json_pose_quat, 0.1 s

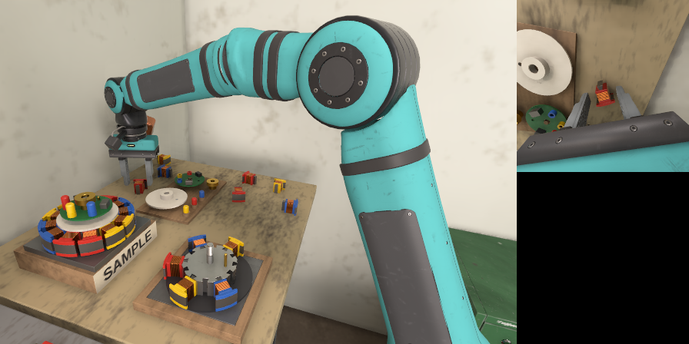R 862 -64 36, 0 0 -100, 77 63 0, 47. Base. Camera 215 364 408, 49 -77 -42, -83 -56 6
{"arm": {"position": [0.862, -0.064, 0.036], "rotation": [0.002, -0.429, -0.903, 0.001], "gripper": 0.047}, "base": [0.000, 0.000, 0.000]}

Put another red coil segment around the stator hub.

{"arm": {"position": [0.861, -0.064, 0.029]}}
